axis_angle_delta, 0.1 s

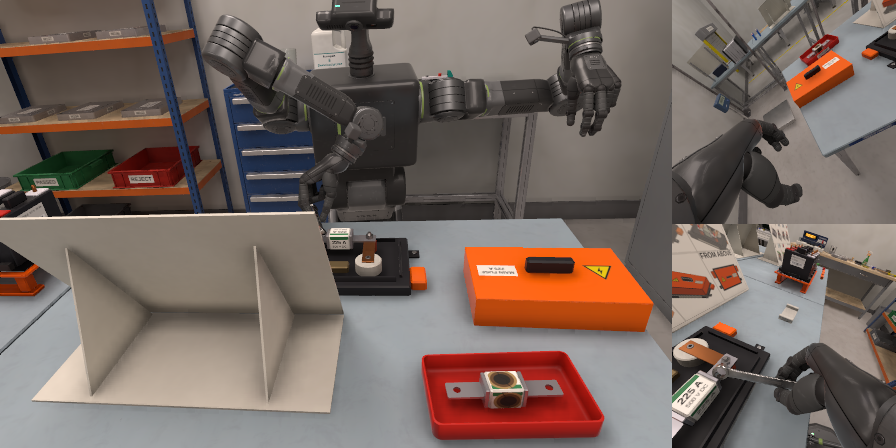R 405 -115 50, 37 -3 -93, -7 -100 0, 1, tips 15 39 124, 23 56 125, 6 55 125, -10 41 62, -21 40 56. L 335 443 192, 0 0 -100, -100 0 0, 58, tips 15 -10 124, 24 -83 125, 7 -83 125, -10 -41 66, -21 -39 59. Base. Camera 1243 -34 467, -89 -5 -46, -1 100 -8

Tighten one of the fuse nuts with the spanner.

right position: 0.0 0.0 0.0; gripper: 0.6; thumb: 0.0 -0.3 0.0; index: 0.0 0.2 0.0; middle: 0.0 0.3 0.0; ring: 0.0 0.0 0.2; little: 0.1 -0.1 0.1
left position: 0.0 0.0 0.0; gripper: 5.9; thumb: 0.0 0.0 0.0; index: 0.0 0.0 0.0; middle: 0.0 0.0 0.0; ring: 0.0 0.0 0.0; little: 0.0 0.0 0.0
